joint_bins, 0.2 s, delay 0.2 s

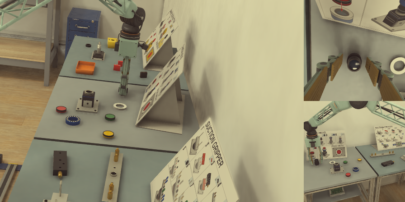R joints 37 64 57 0 59 -125, 850 -623 42, 0 0 -100, -100 4 0, 70. Torso joints 156. Camera -1136 -577 856, 91 -9 -40, -3 -99 14

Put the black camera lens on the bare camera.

128 128 128 128 128 128 39 128
